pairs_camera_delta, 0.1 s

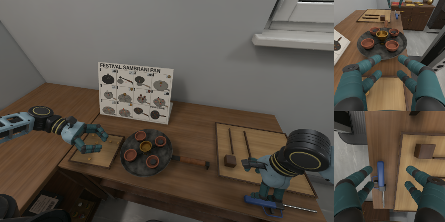R 300 238 440, 0 70 71, 17 -70 69, 66, tips 19 -41 132, 19 41 131, -19 41 131, -19 -41 131. L -262 125 523, 86 45 24, -17 70 -70, 32, tips 19 24 131, 19 -24 131, -19 -24 131, -19 24 131. Base. Head 12 45. Camera 584, 0 -71 -71

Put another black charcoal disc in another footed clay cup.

R: position x=+0 y=+0 z=+0 grip=+1 thumb thumb_x=+0 thumb_y=+0 thumb_z=+0 index index_x=+0 index_y=+0 index_z=+0 middle middle_x=+0 middle_y=+1 middle_z=+0 ring ring_x=+0 ring_y=-1 ring_z=+0 | L: position x=-53 y=+1 z=+21 rotation rx=-0.1 ry=-5.3 rz=-4.6 grip=-1 index index_x=+0 index_y=+0 index_z=+0 middle middle_x=+0 middle_y=+0 middle_z=+0 ring ring_x=+0 ring_y=+0 ring_z=+0 | base forward=+0 left=+0 turn_left=+0.0
